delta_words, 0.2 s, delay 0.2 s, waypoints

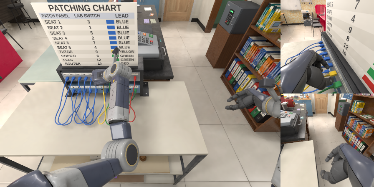R 366 432 345, -45 85 28, 53 0 85, 15, tips 15 26 124, 15 68 126, 6 43 74, -10 40 66, -21 39 60. L -203 480 565, -6 79 62, 100 7 1, 14, tips 13 -26 125, 15 -66 126, 6 -44 74, -10 -41 65, -21 -39 60. Base. Head 0 47. Camera 1493, 0 73 68, 100 0 0

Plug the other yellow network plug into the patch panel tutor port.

R up 1 tipaway 0 open 1t500501500i500499500m500500500r500500500l500500499 L left 10 up 40 near 50 tipnear 1 cw 8 tipright 1 open 1t500500500i500498500m500500500r500500500l500500499 B500500500 E499500
